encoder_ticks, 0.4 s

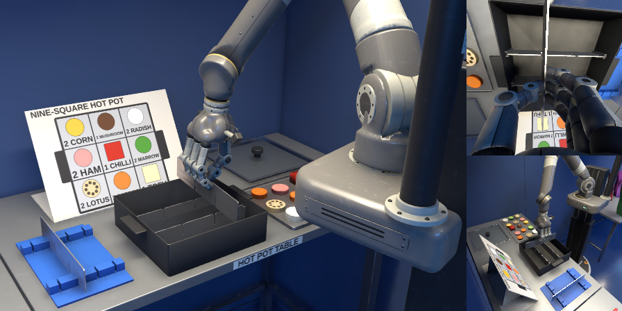R joints 35 38 35 120 -44 31 -60, 540 -18 150, 9 8 -99, 21 97 10, 0, tips 0 -11 176, 30 9 178, 0 9 178, -30 10 178. Torso joints 925. Base. Camera -329 878 725, 61 -70 -38, -75 -67 3
2448,2482,2446,3416,1548,2401,1364,0,0,-11,176,30,9,178,0,9,178,-30,10,178,925,0,0,2048

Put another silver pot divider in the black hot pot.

2449,2519,2450,3375,1561,2463,1313,0,0,9,165,30,-2,173,0,-3,173,-30,0,173,924,0,0,2048
